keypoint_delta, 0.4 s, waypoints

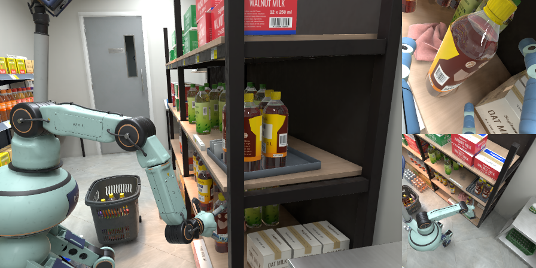R 51 583 936, 55 32 77, 82 -6 -56, 142, tips 0 -84 146, 70 40 147, -71 41 147. Base. Camera 1204, -1 24 97, 100 4 0

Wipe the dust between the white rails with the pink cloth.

R419480547574539475518493419t500502501i500500500m500500500 B500500500
